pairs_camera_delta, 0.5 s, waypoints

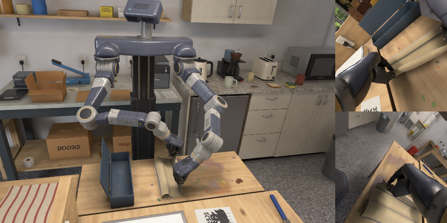R 32 217 1199, -4 90 44, 98 -5 20, 0, tips 16 39 123, 18 53 125, 7 45 63, -10 43 56, -22 42 51. L 57 306 1028, -3 90 44, 98 -6 19, 0, tips 15 -41 124, 17 -55 125, 7 -45 63, -10 -43 56, -22 -42 51. Base. Camera 777, 5 -90 -44

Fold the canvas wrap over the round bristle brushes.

R: position x=+11 y=+14 z=+9 rotation rx=-0.2 ry=+0.1 rz=-0.2 thumb thumb_x=+0 thumb_y=+8 thumb_z=-3 index index_x=+1 index_y=-9 index_z=-3 middle middle_x=+0 middle_y=+0 middle_z=+0 ring ring_x=+0 ring_y=+0 ring_z=-1 little little_x=+1 little_y=-1 little_z=+1 | L: position x=+11 y=+10 z=+7 rotation rx=-0.3 ry=-0.5 rz=+0.8 thumb thumb_x=+1 thumb_y=-9 thumb_z=-3 index index_x=+1 index_y=+9 index_z=-3 middle middle_x=+0 middle_y=+1 middle_z=+1 ring ring_x=+0 ring_y=+1 ring_z=+1 little little_x=+0 little_y=+0 little_z=+0 | base forward=+0 left=+0 turn_left=+0.0
